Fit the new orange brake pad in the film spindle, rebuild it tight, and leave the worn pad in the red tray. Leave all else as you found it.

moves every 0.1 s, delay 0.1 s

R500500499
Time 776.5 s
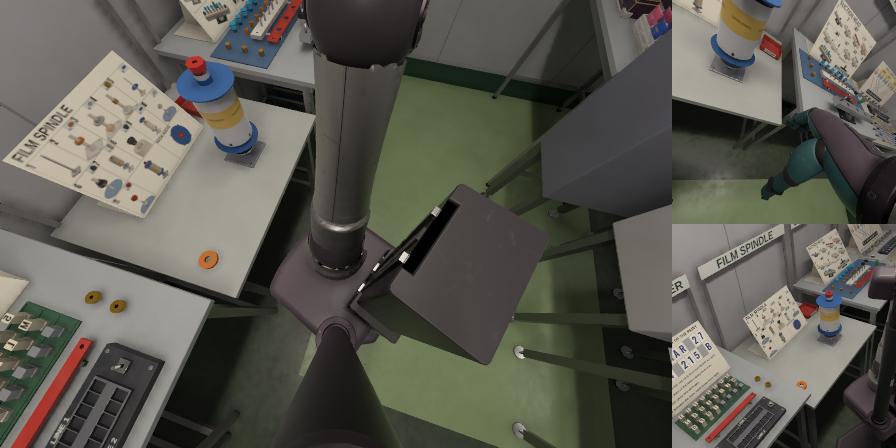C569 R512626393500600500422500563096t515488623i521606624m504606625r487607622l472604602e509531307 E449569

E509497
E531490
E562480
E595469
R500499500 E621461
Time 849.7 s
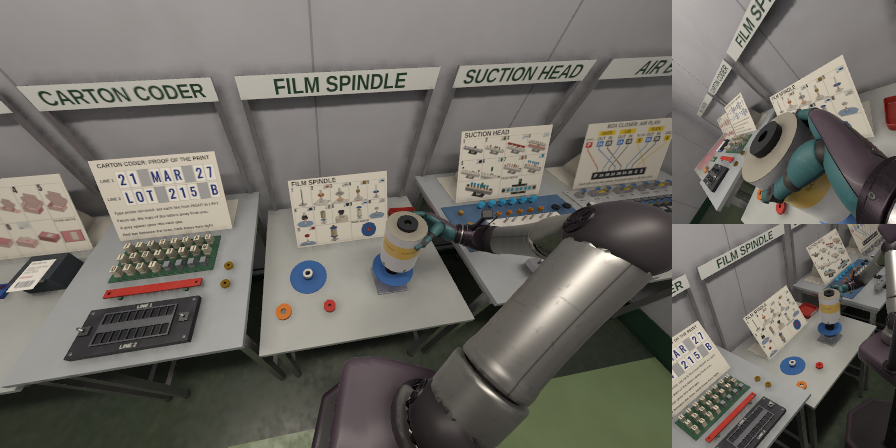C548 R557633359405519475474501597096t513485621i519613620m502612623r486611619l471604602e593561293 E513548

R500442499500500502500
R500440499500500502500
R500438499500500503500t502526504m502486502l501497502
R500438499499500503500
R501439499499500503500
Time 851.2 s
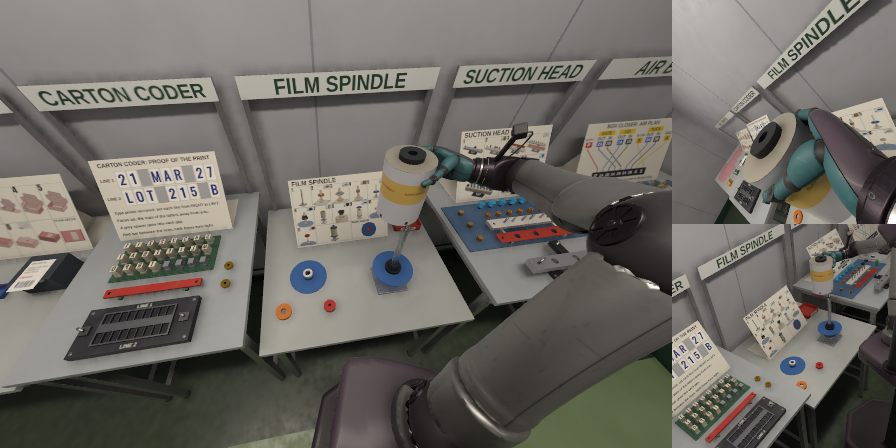C548 R547583366405514473473501596096t512485621i519612621m502612623r486611619l471605602e575543277 E513548

R464539522
R470547521500501500500
R476552519e507520534
R482556517500502500500
R487558515501503500500
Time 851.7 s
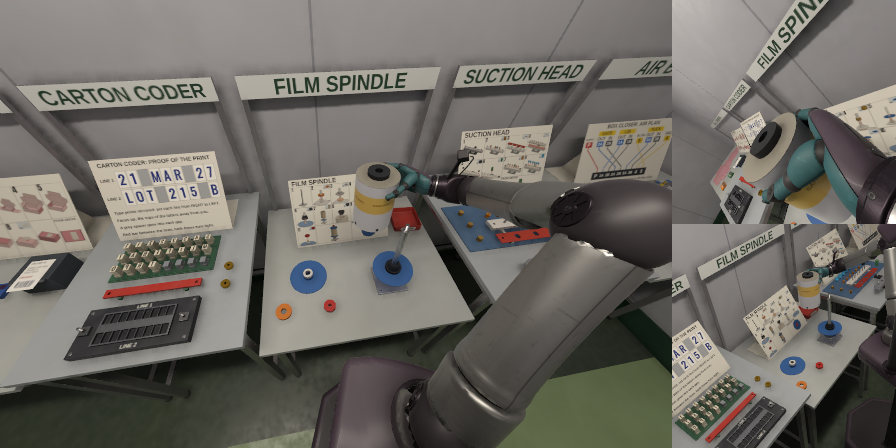C548 R532603376404513473473500596096t513485621i519612621m502612623r486611619l470605602e578550289 E513548

R491560513
R494560511
R495560509500499500500
R494560508500497500500
R493561507500496500500
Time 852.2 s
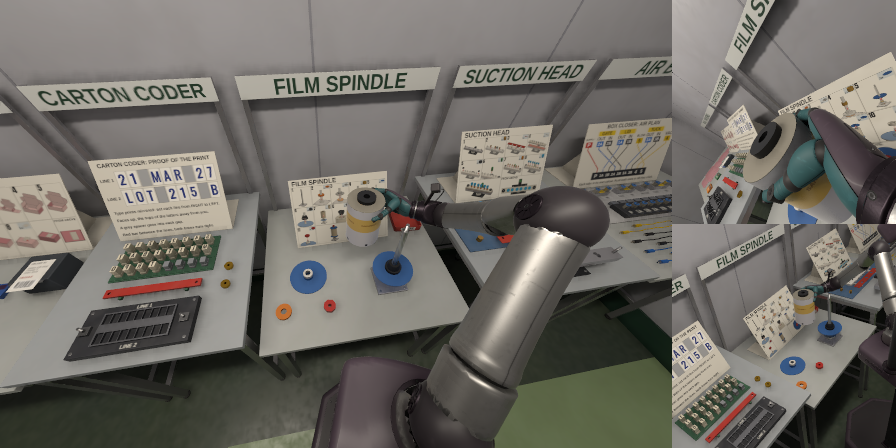C548 R528632382404513475475500597096t513485621i519612621m502612623r486611619l470605602e584564304 E513548

R493561506500495500500e503549534
R494559504500495500500
R496556501500496500500
R498549500500497500500
R499541499
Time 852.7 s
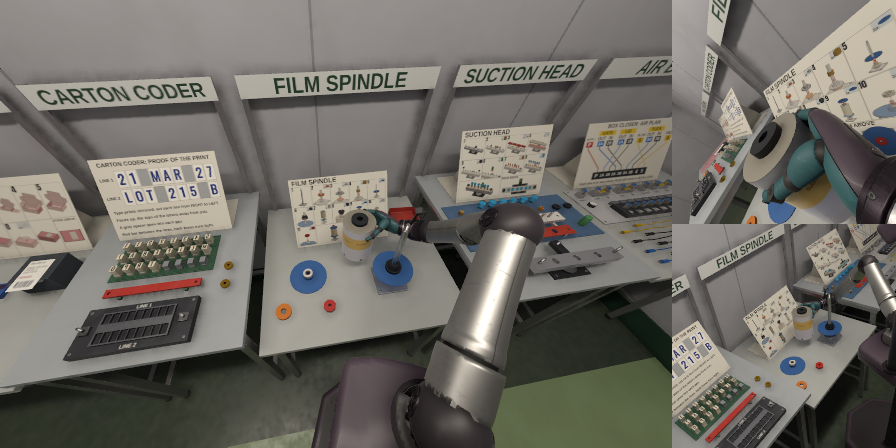C548 R526660384406513468468500595096t513485621i519612621m502612623r486611619l470605602e586586319 E513548

R500531499
R500522499
R501514499
R501510498
R501506499
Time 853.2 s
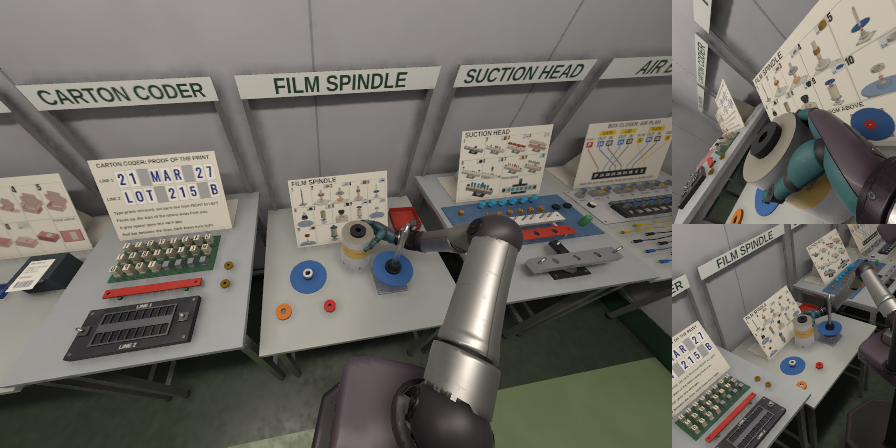C548 R525673385407513467467500594096t512485621i519612621m502612623r486611619l470605602e587598323 E513548

R501505499t505525504m503486502r501494502l500497502
hold
R500501499
hold
R500500499
hold
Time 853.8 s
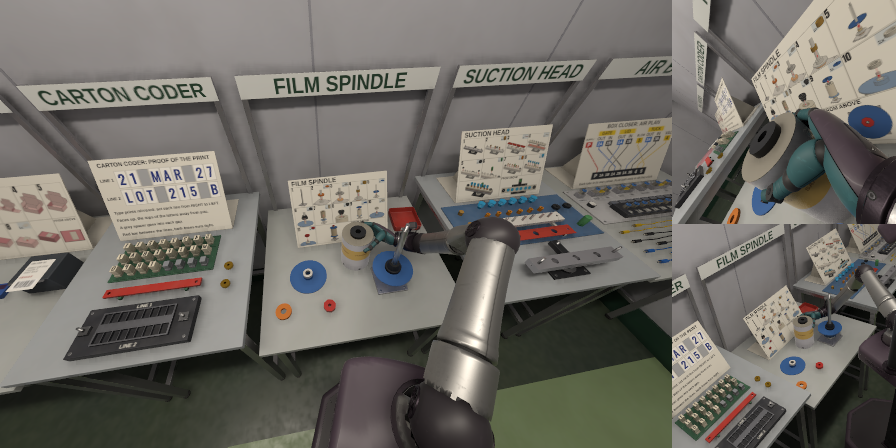C548 R526675385406513467467499594096t515485621i520612621m504612623r487610619l471604602e588601324 E513548

R500502499t504521504i499484505m502490501r500496502
Rt499506502i500495502m501497501r500499501l500499500
Rt500499499i500501499m500501499r500501499l500501499
R501501499t499497498i500503498m500503498r500503497l501499500
R502501500t500496497i500505496m499505496r500505496l499505497
R507501500t499488493i500515488m500513490r500512491l497520482
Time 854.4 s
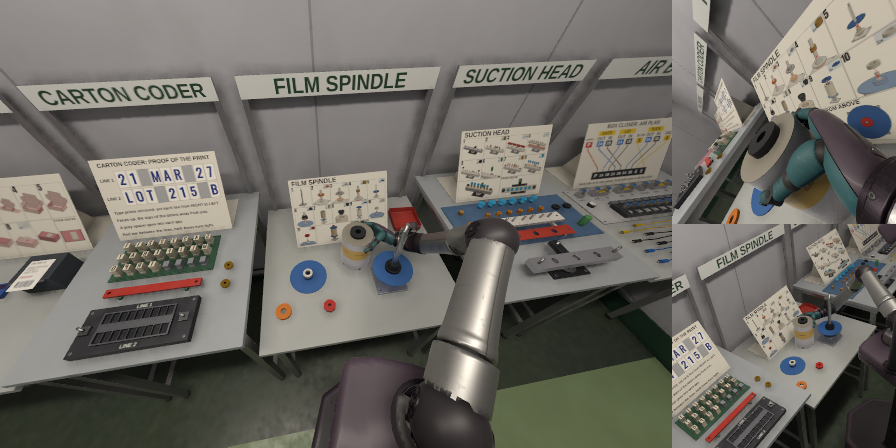C548 R526675385406513467467499594096t515482620i520614619m504614622r487612618l472604603e588601324 E513548

R513500502t499483487i500513490m500515487r500516489l497522480
R523499506t499487489i500510492m500511490l499513487e502506501
R530499510t500494494r500507494l500504495
R534499512t501499498l500501498
R534500511i501500500
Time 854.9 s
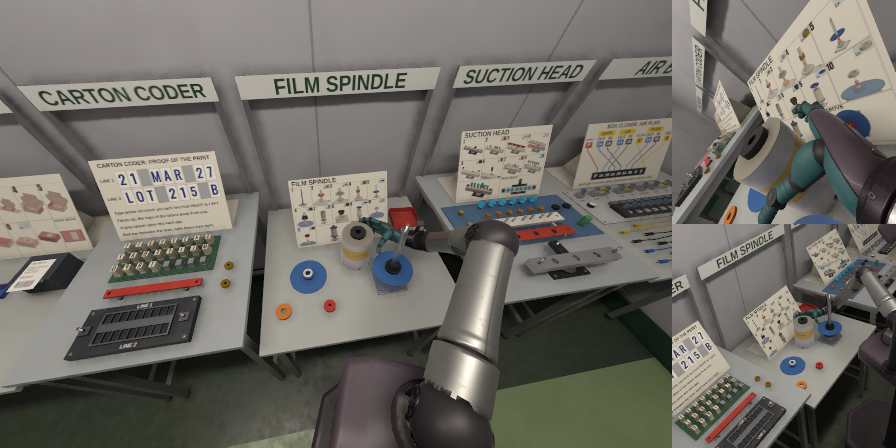C548 R535676388406513467467500594096t515465608i521629608m504629609r487629606l470623586e589603324 E513548

R528499508l500501500
R520499506l500499501
R511499503l500499501
Rl500501500
Rl500500501
